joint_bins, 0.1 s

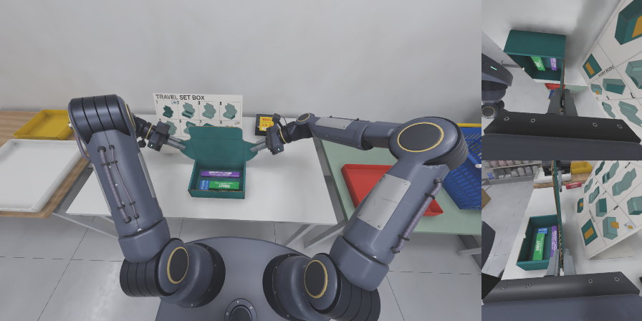R joints 12 45 24 89 24 50 77, 511 0 174, -6 82 -57, 100 6 -1, 6. L joints 7 43 -40 78 52 95 41, 493 300 174, 5 -82 -57, 100 6 0, 6. Torso joints 505. Base. Camera 47 8 710, 59 6 -80, 10 -99 0

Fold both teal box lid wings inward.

129 127 129 131 129 124 126 19 128 128 128 128 128 128 128 19 128 128 128 128
